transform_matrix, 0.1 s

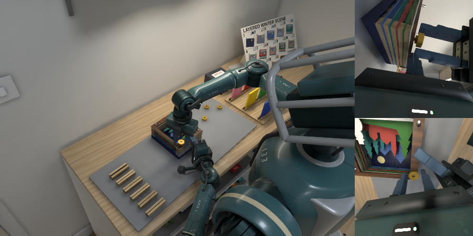R 456 -24 902, -1 -1 -100, -96 -27 1, 36. L 444 -74 895, 85 -52 -5, 4 -3 100, 0. Base. Camera 9 515 1694, 48 -55 -69, -73 -68 3
right matrix: 0.274 -0.962 -0.007 0.456 -0.962 -0.273 -0.009 -0.024 0.007 0.009 -1.000 0.902; gripper: 0.036
left matrix: 0.518 0.044 0.854 0.444 0.855 -0.028 -0.517 -0.074 0.001 0.999 -0.053 0.895; gripper: 0.000
base: 0.000 0.000 0.000

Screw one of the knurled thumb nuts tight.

right matrix: 0.272 -0.962 -0.008 0.456 -0.962 -0.272 -0.009 -0.025 0.007 0.010 -1.000 0.902
left matrix: 0.518 0.061 0.853 0.444 0.856 -0.039 -0.516 -0.074 0.002 0.997 -0.073 0.888; gripper: 0.001
